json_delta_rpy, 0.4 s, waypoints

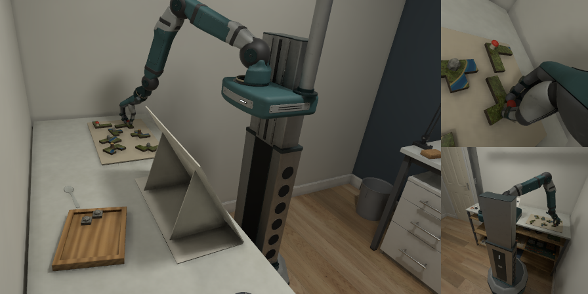R 431 -439 32, 0 0 -100, 63 -78 0, 9, tips 15 33 125, 21 59 125, 4 54 126. Base. Camera 758 982 584, -47 -78 -42, -87 48 10

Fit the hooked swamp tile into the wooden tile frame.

{"arm": {"position": {"x": -0.3, "y": -0.9, "z": 8.3}, "grip": 0.00, "thumb": {"thumb_x": 1.3, "thumb_y": 13.9, "thumb_z": -3.7}, "index": {"index_x": -0.6, "index_y": -7.2, "index_z": -2.0}, "middle": {"middle_x": 0.0, "middle_y": -2.0, "middle_z": -2.3}}, "base": {"forward": 0.1, "left": 0.0, "turn_left": 0.0}}
